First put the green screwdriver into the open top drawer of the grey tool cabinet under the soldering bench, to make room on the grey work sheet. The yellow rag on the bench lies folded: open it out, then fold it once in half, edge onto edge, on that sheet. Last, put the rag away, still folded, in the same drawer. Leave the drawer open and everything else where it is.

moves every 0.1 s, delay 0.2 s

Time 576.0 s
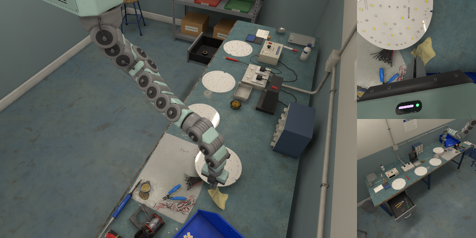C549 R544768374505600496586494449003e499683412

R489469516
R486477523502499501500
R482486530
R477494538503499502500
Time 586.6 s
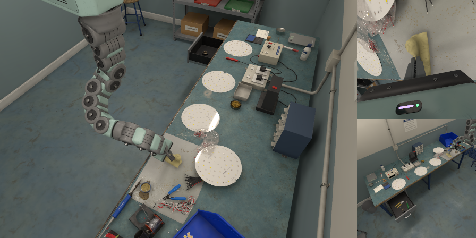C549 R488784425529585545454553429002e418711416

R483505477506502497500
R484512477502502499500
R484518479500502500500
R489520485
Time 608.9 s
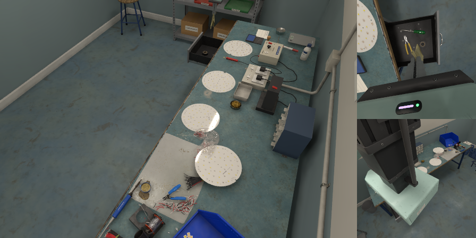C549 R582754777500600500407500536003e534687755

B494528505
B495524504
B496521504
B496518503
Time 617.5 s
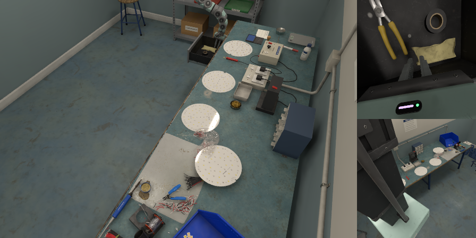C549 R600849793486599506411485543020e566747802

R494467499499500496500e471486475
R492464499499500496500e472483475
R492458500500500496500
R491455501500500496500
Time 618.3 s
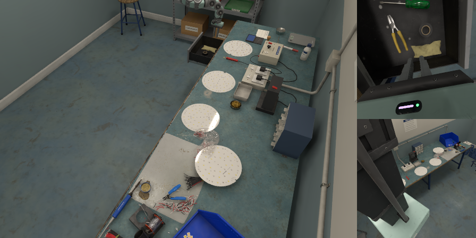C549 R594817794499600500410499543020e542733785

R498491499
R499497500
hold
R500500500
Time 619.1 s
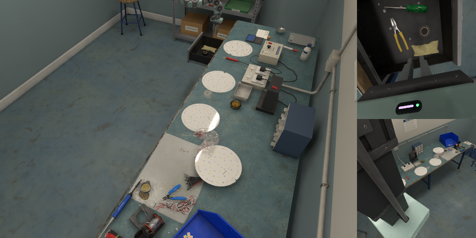C549 R593811793500600500410500543020e540731784

hold
hold
hold
hold
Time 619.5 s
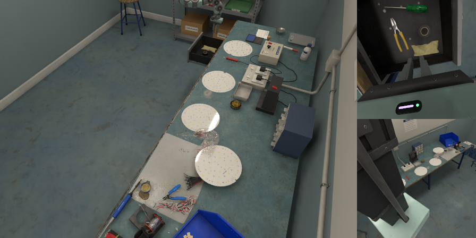C549 R593811793500600500410500543020e540731784

done
